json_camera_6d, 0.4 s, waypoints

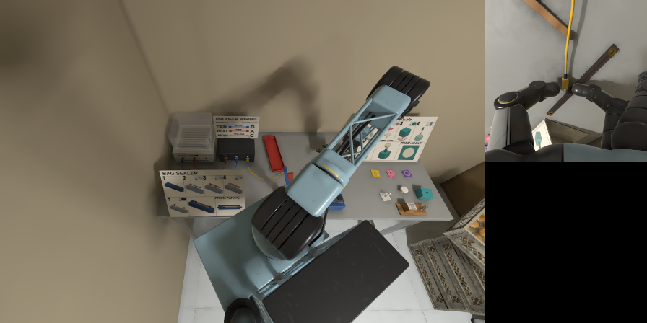R 591 8 1257, 4 47 88, -55 -73 41, 20, tips 0 -23 158, 30 125 157, 0 20 160, -30 124 157. Base. Head -32 57. Camera 1094, 0 -54 -84
{"arm": {"position": [0.591, 0.008, 1.257], "rotation": [-0.836, 0.497, -0.232, -0.548, -0.727, 0.414], "gripper": 0.020, "thumb": [0.000, -0.023, 0.158], "index": [0.030, 0.125, 0.157], "middle": [0.000, 0.020, 0.160], "ring": [-0.030, 0.124, 0.157]}, "base": [0.000, 0.000, 0.000], "head": [-0.551, 1.000]}

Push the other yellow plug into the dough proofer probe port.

{"arm": {"position": [0.591, 0.009, 1.259], "rotation": [-0.835, 0.498, -0.232, -0.548, -0.727, 0.413], "gripper": 0.018, "thumb": [0.000, -0.022, 0.157], "index": [0.030, 0.124, 0.156], "middle": [0.000, 0.020, 0.160], "ring": [-0.030, 0.124, 0.156]}, "base": [0.000, 0.000, 0.000], "head": [-0.551, 1.000]}
